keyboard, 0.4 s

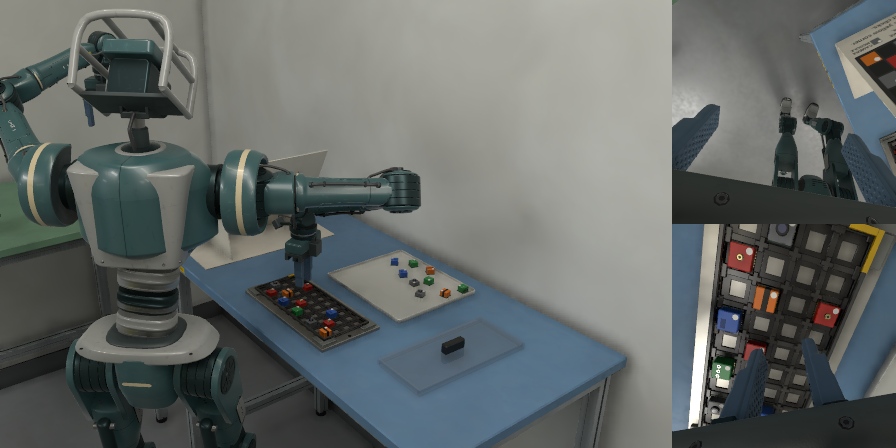R -80 839 1594, -1 100 0, 43 0 91, 32. L -602 502 1854, 0 100 0, 100 0 -10, 110. Base. Camera 910, 0 40 92, 100 0 0

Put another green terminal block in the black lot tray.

B -6 -11 1.3
